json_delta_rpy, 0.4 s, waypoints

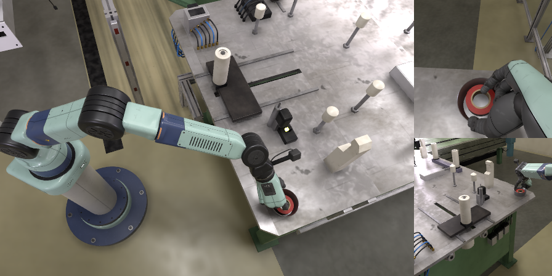R 817 199 886, 40 38 -83, 50 -85 -15, 27, tips 15 18 124, 15 75 125, 7 44 65, -10 41 59, -21 40 53. Camera 660 -121 1739, -16 42 -90, 91 42 4

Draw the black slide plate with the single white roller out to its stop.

{"arm": {"position": {"x": -114.6, "y": 81.3, "z": 62.7}, "rotation": {"roll": 5.3, "pitch": -6.6, "yaw": 27.2}, "grip": 0.66, "thumb": {"thumb_x": 0.0, "thumb_y": -23.9, "thumb_z": -0.2}, "index": {"index_x": 0.0, "index_y": 26.0, "index_z": 0.0}, "middle": {"middle_x": 0.0, "middle_y": -0.5, "middle_z": 8.7}, "ring": {"ring_x": 0.0, "ring_y": -1.0, "ring_z": 7.0}, "little": {"little_x": -0.3, "little_y": -0.6, "little_z": 6.3}}}
